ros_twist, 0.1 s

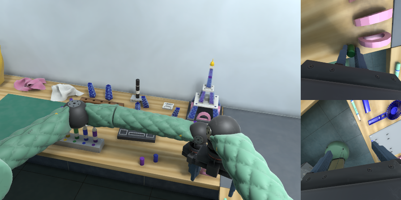R 536 -442 1049, 0 0 -100, 0 -100 0, 110. L 769 -315 822, 0 0 -100, -24 -97 0, 21. Base. Camera -110 -560 1767, 74 39 -55, 48 -87 3

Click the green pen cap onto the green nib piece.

right_twist: {linear: {x: 0.000, y: 0.000, z: 0.000}, angular: {x: 0.00, y: 0.00, z: 0.00}}
right_gripper: {position: 0.110}
left_twist: {linear: {x: 0.000, y: 0.000, z: 0.000}, angular: {x: 0.00, y: 0.00, z: 0.00}}
left_gripper: {position: 0.000}
cmd_vel: {linear: {x: 0.000, y: 0.000}, angular: {z: 0.00}}
